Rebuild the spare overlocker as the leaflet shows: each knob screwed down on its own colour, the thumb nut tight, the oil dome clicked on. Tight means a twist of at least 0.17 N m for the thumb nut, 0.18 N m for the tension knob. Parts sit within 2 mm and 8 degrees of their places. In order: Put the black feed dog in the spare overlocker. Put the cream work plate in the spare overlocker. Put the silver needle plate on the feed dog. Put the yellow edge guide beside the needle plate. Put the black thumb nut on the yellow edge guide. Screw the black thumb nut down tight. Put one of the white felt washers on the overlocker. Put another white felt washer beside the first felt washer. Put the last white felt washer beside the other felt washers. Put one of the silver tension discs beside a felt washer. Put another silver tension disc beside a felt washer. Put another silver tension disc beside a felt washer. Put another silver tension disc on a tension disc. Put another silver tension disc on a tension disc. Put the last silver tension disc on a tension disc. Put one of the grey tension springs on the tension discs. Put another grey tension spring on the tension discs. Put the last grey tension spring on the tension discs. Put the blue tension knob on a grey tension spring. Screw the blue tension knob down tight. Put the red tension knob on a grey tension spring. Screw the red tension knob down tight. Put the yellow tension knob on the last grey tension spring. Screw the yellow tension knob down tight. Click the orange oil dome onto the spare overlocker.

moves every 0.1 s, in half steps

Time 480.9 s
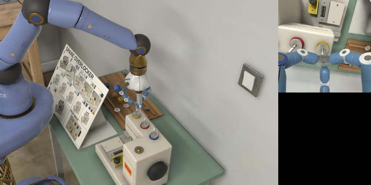C537 R505691485499600500483500599021t500480633i516508633m485509632e432596475

R498500500498500498500
R500500500
hold
R500500500
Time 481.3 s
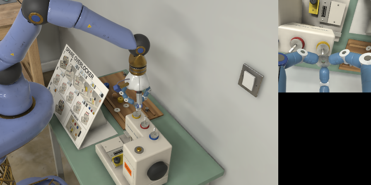C537 R505691485499600499483500598021t500479633i515508633m484509632e431596475

R500504498
R502506496
hold
hold
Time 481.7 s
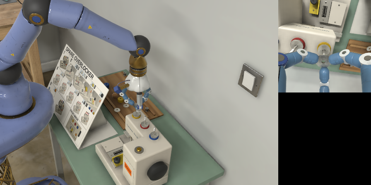C537 R505692484499600499483501599021t500479633i515508633m484509632e432596475

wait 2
R498500500
R498502500
R498506500
R498512500
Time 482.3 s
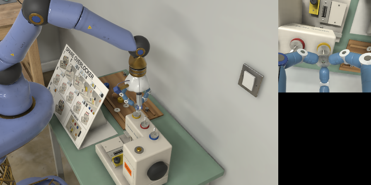C537 R505692484500600499483501599021t500479633i515508633m484509632e432596475

R500520498
R502526498
R502530498
R500530498
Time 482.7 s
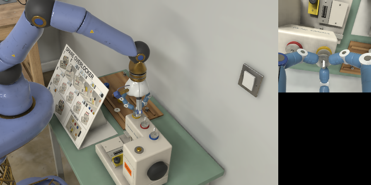C537 R505697484499600499483500598021t500480633i515508633m484509632e434598474

R500520500
R500510500t500504498i495496497m505496497
Rt500502499i498499499m502499499
Rt500499500i501500500m499500500
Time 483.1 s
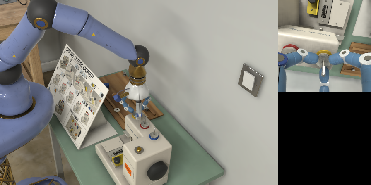C537 R505701484499600499483501599021t500479633i515508633m484509633e435599474

Rt500498500i501501500m499501500
Rt500497500i502501500m498501500
Rt500495500i506504500m495503500
Ri507504500m494504500
